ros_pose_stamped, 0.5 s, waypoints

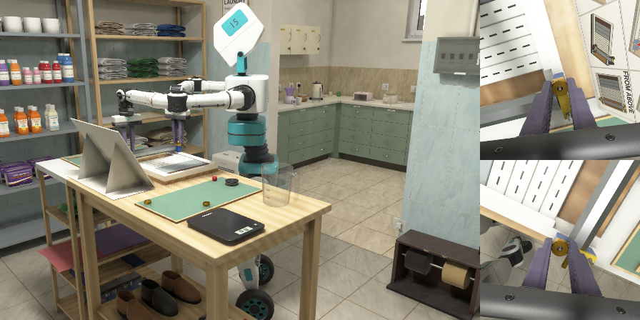R 394 66 103, 0 0 -100, 92 -39 0, 25. L 581 282 104, 0 0 -100, 75 66 0, 23. Base. Camera -91 2108 572, 8 -96 -26, -100 -8 1
right_pose: {position: {x: 0.3937, y: 0.0659, z: 0.1031}, orientation: {x: 0.833, y: 0.554, z: 0.002, w: 0.001}}
right_gripper: {position: 0.0250}
left_pose: {position: {x: 0.5809, y: 0.2816, z: 0.1036}, orientation: {x: -0.410, y: -0.912, z: 0.001, w: 0.000}}
left_gripper: {position: 0.0234}
base: {forward: 0.0000, left: 0.0000, turn_left: 0.000}

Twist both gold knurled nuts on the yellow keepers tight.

right_pose: {position: {x: 0.3933, y: 0.0652, z: 0.1029}, orientation: {x: 0.999, y: 0.044, z: 0.000, w: -0.002}}
right_gripper: {position: 0.0167}
left_pose: {position: {x: 0.5802, y: 0.2811, z: 0.1033}, orientation: {x: -0.828, y: -0.560, z: 0.001, w: 0.001}}
left_gripper: {position: 0.0152}
